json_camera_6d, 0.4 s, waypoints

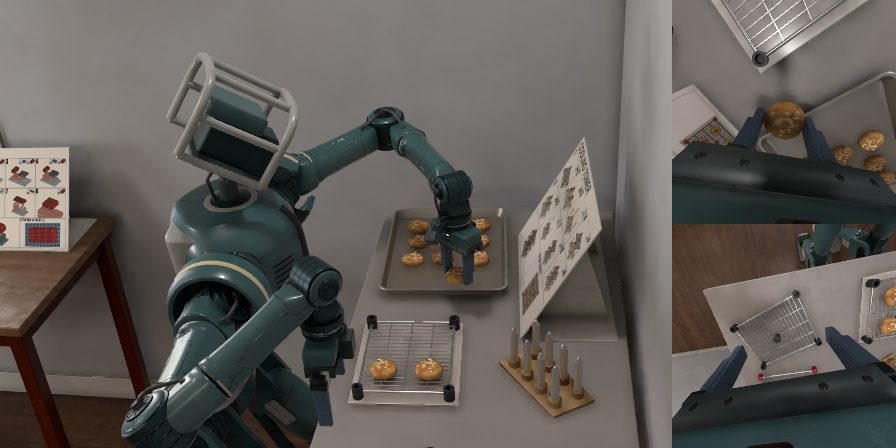R -6 263 1369, 11 87 49, 16 -50 85, 110. L 263 106 1876, 11 87 49, -58 -34 74, 52. Base. Camera 1127, -11 -87 -49
{"right": {"position": [-0.006, 0.263, 1.369], "rotation": [-0.981, 0.019, 0.191, 0.156, -0.498, 0.853], "gripper": 0.110}, "left": {"position": [0.263, 0.106, 1.876], "rotation": [-0.804, 0.369, -0.467, -0.584, -0.339, 0.738], "gripper": 0.052}, "base": [0.000, 0.000, 0.000]}

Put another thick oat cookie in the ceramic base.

{"right": {"position": [-0.006, 0.263, 1.369], "rotation": [-0.981, 0.019, 0.192, 0.157, -0.499, 0.853], "gripper": 0.110}, "left": {"position": [0.202, 0.168, 1.790], "rotation": [-0.805, 0.365, -0.468, -0.583, -0.338, 0.739], "gripper": 0.051}, "base": [0.000, 0.000, 0.000]}
